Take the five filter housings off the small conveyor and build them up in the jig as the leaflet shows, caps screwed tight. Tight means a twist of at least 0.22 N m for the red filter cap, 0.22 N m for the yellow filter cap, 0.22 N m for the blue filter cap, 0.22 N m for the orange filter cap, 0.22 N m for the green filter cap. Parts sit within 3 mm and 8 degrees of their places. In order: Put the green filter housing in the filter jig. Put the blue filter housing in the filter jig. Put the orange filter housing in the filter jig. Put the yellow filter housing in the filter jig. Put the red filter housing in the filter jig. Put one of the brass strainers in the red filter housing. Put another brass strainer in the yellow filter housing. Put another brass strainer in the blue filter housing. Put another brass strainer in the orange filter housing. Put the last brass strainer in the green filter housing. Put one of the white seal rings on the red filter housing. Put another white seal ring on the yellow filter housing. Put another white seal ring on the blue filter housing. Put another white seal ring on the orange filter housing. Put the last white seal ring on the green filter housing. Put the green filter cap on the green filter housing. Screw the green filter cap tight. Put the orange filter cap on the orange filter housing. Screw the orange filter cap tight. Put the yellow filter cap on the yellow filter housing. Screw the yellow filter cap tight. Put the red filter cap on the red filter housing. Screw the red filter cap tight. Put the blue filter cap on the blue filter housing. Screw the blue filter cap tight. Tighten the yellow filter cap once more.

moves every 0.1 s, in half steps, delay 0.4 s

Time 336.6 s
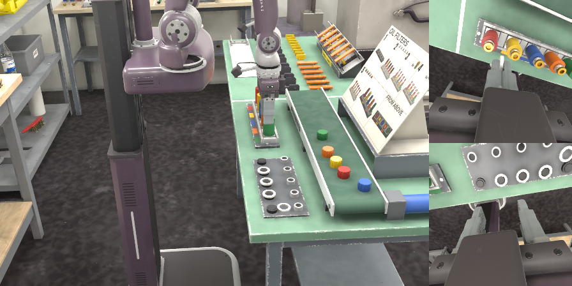C529 R529657575500600500505500400053e512532576 L535654688500600500520500402005e515530684

hold
hold
hold
R521494523 L512500485504518488500
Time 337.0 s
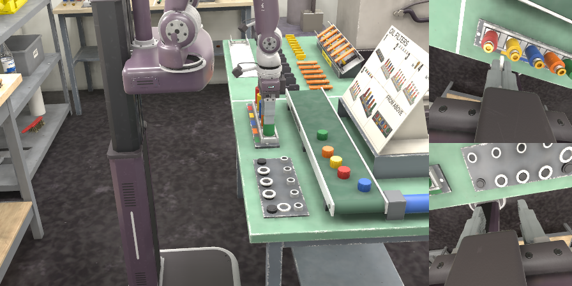C529 R530657575500600500505500400053e513532576 L536655688500600500520500402005e515530684

R546486549500502500500 L527502467505538475500
R567480572498506500500 L539502451509558463500
R581478588500510500500 L547500440514570454500
R588476597500516500500 L552500432519574448500
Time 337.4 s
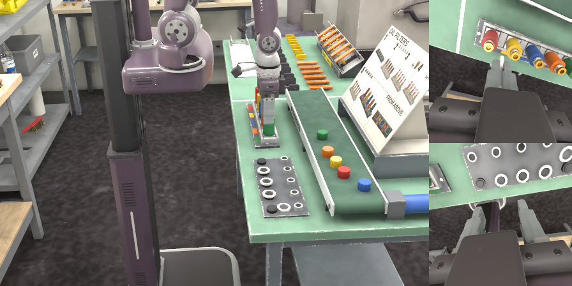C529 R530657575500600500505500400053e513532577 L536654687501600500518500402005e515530683

R590474599502520500500 L554498429519574446500
R591474601502524498500 L554498429522572444500
R591474601502526498500 L552496428524568443500
R591474599502530498500 L550494428526564441500
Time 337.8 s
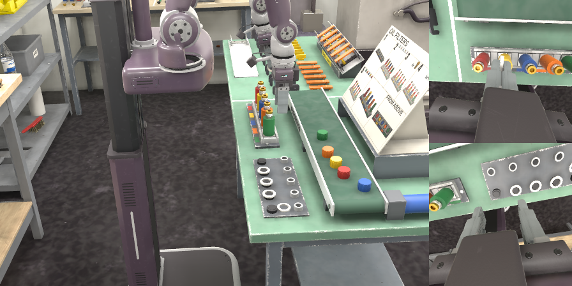C529 R546653591500600499500499400053e517533588 L545655677529596503476510403005e516533674

R588476595502530498500 L548494426528560441500
R574480583500528498500e521524525 L548494426530554440500e511584461
R556484564500522498500 L546492428531548436500
R531490537502512500500 L542490427533542436500
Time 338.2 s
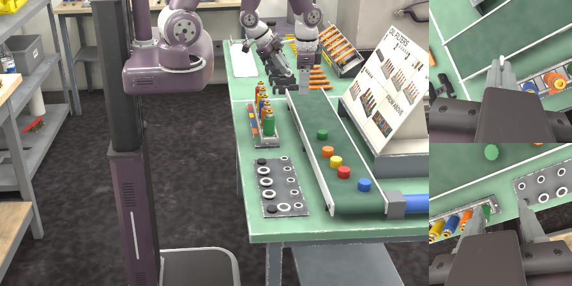C529 R565647612499600499482499402053e523538598 L556655662563577493442541429005e522543665

L542490427533538434500
L542492429533532434500
R498500498500500498500 L537492432531526434500
L530492444526518443500
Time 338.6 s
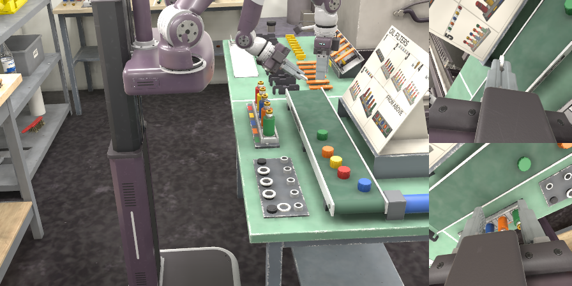C529 R580644627500600499464499407053e529545605 L567655647585548479448578464005e525561656

L522494459520510456500
L511496479511504475500
L501496494
hold
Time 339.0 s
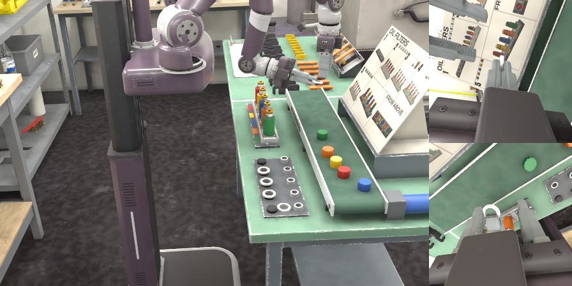C529 R580644628500600500464500407053e529545605 L576653632593512466485599493005e527580650

L498498500
R498502500
R498520502
R497540504
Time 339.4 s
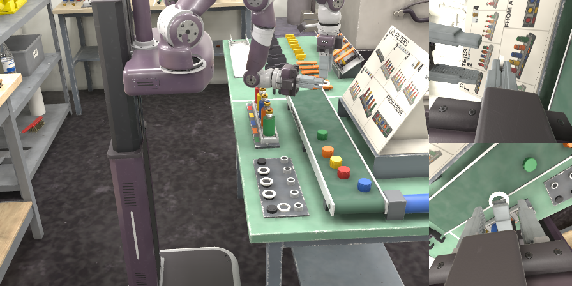C529 R580644628500600500464500407053e529545605 L578653628593500464500600500005e527585648

R499544504
R500536502
R496520499
hold
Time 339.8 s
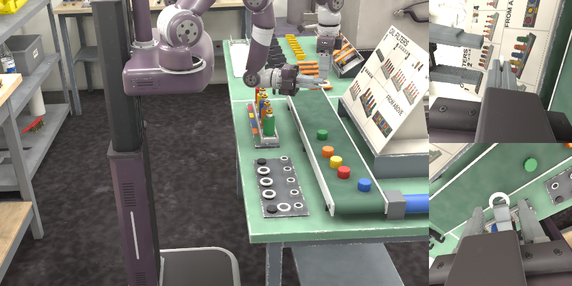C529 R580648628500600500464500407053e530548606 L578653628593500464500600500005e527585648

hold
hold
R498498500500500500460
R500498500500500500460
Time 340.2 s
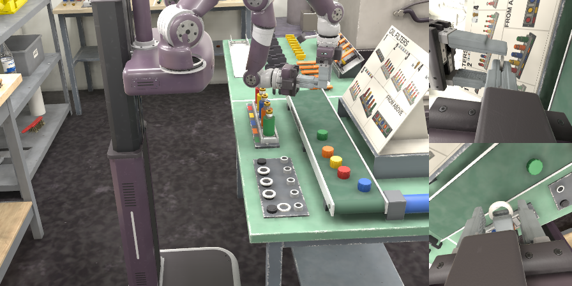C529 R580653628500600500464500407053e531551607 L579653628593500464500600500005e527585648

R498498500500500500462
hold
hold
R498498500
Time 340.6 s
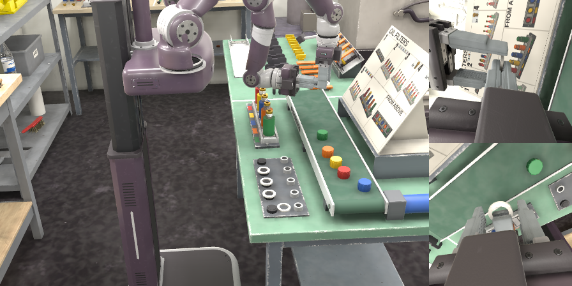C529 R580653629500600500464500407036e532551607 L579653628593500464500600500005e527585648

hold
hold
L498498500500500500519
hold
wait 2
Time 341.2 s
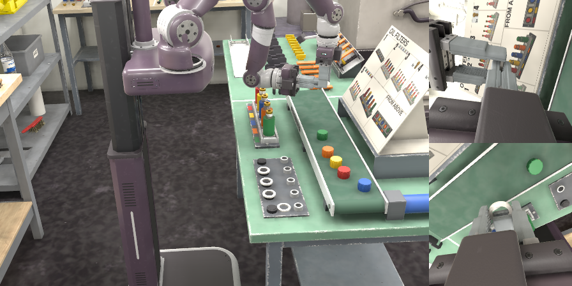C529 R580653629500600500464500407035e532551607 L579653628593500464500600500005e527585648

L487498504
L468498512
L446498523500500502500
L432498539497496510500e479494519
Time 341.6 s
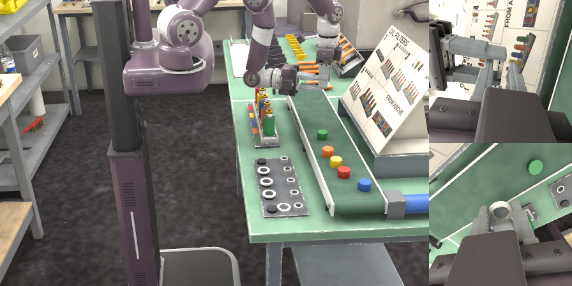C529 R580653628500600500464500407035e532551607 L579653628593500464500600500024e527585648

Re504500501 L433498562487488522500e476472531
Re502504500 L444496587478478539500e484444546
L451498608468468554533
L457496621461456561500
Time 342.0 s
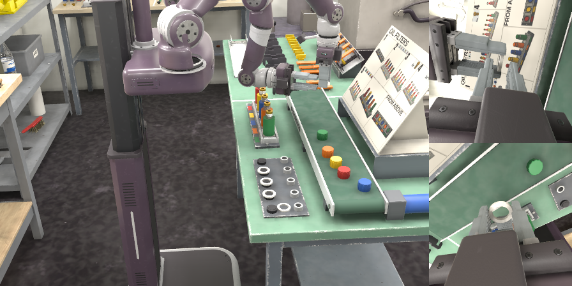C529 R581653628500600500464500407035e532551607 L571653632593502464498600500024e525584650

R488500513500498500500 L458494628457446563500
R473502535500494500500 L455492627455436563500
R453506560500488500500 L452492629453428560500
R436510582500484500500 L448492628452422556500
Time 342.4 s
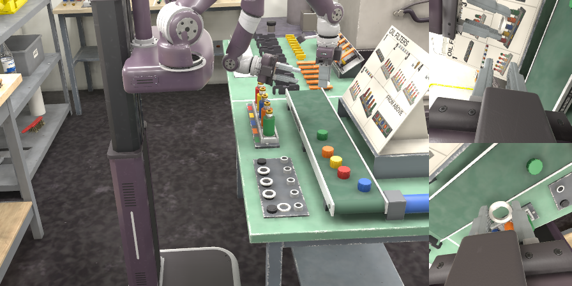C529 R580653629500600500464500407035e532551607 L559652651594527478469593479053e522568662

R429510595500482500500 L446490628453416552500
R426512601502480500500 L446490628453410550500
R426512601502480500500 L445488624453406548500
R426512599502480500500 L443486619454402544500
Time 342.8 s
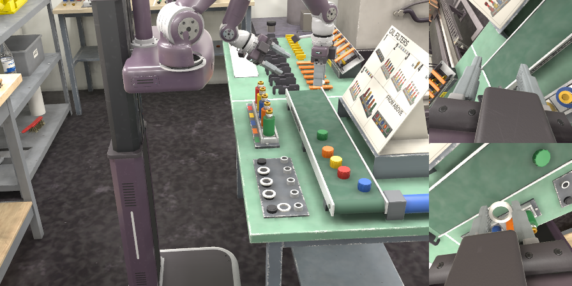C529 R574654638500600499470499405035e528551614 L550651678578563504455560434057e516544678

R426512599502482500500 L444484617456400542500
R426512601502482500500 L446482614458402543500
R425512603502482500500 L450482600462412539500
R428514599502482500500 L456484585470428530500
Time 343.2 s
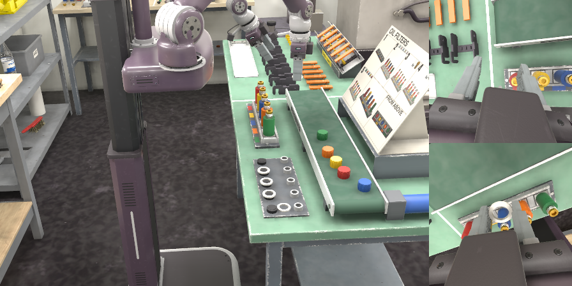C529 R559657660500600499483499401035e519554627 L539649704543589516496520402057e504528692

R433512590502486500500 L468488558483450522500
R444508571502488500500 L485494524494476511500
R464504546 L494496503
R483500518
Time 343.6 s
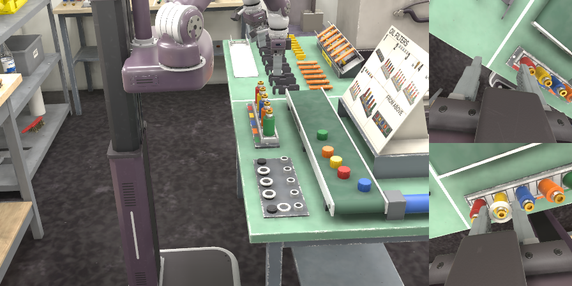C529 R543660681500600499496499400035e510560639 L530646726508600504556499417057e501527704

hold
hold
hold
hold
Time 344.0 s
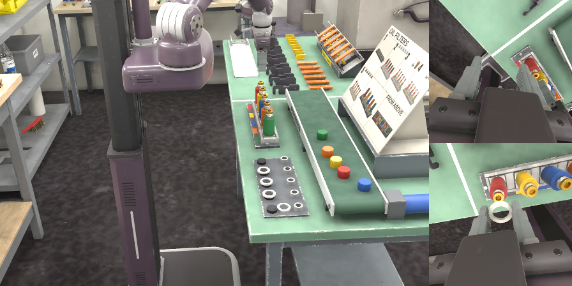C529 R533662695500600499503499400035e506566645 L527645731500600500568500427057e501528706

hold
R499498496
R499498494
hold
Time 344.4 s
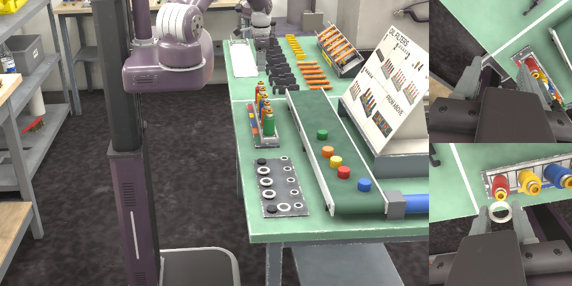C529 R534662695500600500503500400035e506566645 L527645731500600500568500427057e501528707

hold
hold
R496512497
R496528497
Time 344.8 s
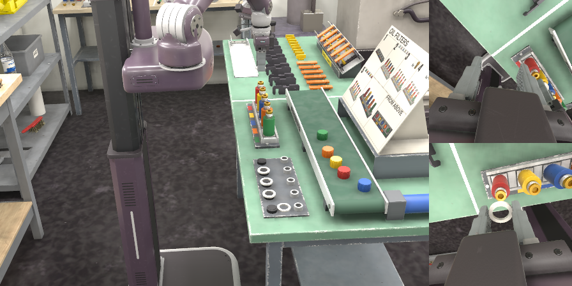C529 R534662695500600500503500400035e506565645 L527645731500600500568500427057e501528707

R496548497
R498558498
R498558498
R498548498
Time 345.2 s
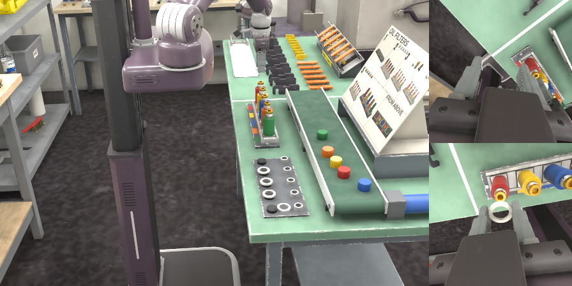C529 R533665695500600500503500400035e506568645 L527645731500600500568500427057e501528707

R498536498
R498524498
R496512497
hold
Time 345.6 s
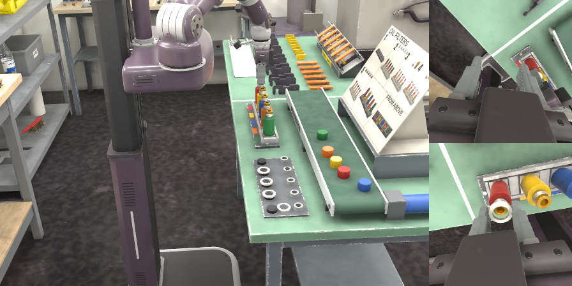C529 R533677695500600499503499400035e507577647 L527645731500600500568500427057e501528707

R498500498
hold
R498498498500498500518
hold
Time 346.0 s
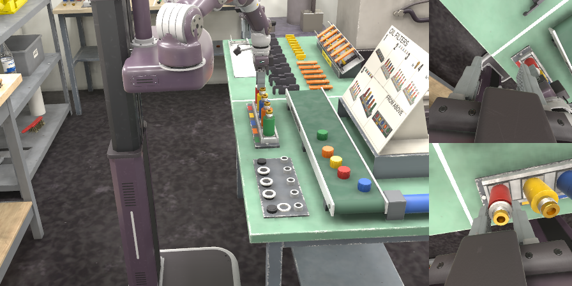C529 R533681695500600500503500400035e507580647 L527645731500600500568500427057e501528707

R498498498500500500500
hold
R498494498
R498476498
R497454495
